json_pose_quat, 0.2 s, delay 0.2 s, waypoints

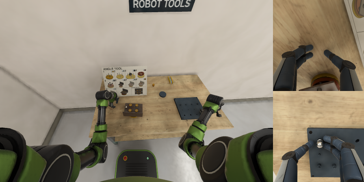R 454 -600 36, 0 0 -100, -17 99 0, 25, tips 0 -21 145, 12 21 147, -12 21 147. L 544 202 33, 0 0 -100, 84 -53 0, 28, tips 0 23 146, 12 -22 147, -12 -22 146. Base. Head 0 52. Camera 109 -1 786, 62 0 -79, 0 -100 0
{"right": {"position": [0.454, -0.600, 0.036], "rotation": [0.002, 0.086, -0.996, 0.000], "gripper": 0.025, "thumb": [0.000, -0.021, 0.145], "index": [0.012, 0.021, 0.147], "middle": [-0.012, 0.021, 0.147]}, "left": {"position": [0.544, 0.202, 0.033], "rotation": [0.001, -0.876, -0.482, 0.001], "gripper": 0.028, "thumb": [0.000, 0.023, 0.146], "index": [0.012, -0.022, 0.147], "middle": [-0.012, -0.022, 0.146]}, "base": [0.000, 0.000, 0.000], "head": [0.001, 0.901]}

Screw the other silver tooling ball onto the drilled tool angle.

{"right": {"gripper": 0.012, "thumb": [0.000, -0.014, 0.145], "index": [0.012, 0.014, 0.147], "middle": [-0.012, 0.012, 0.147]}, "left": {"position": [0.544, 0.202, 0.032], "index": [0.012, -0.023, 0.147]}, "head": [-0.014, 0.897]}
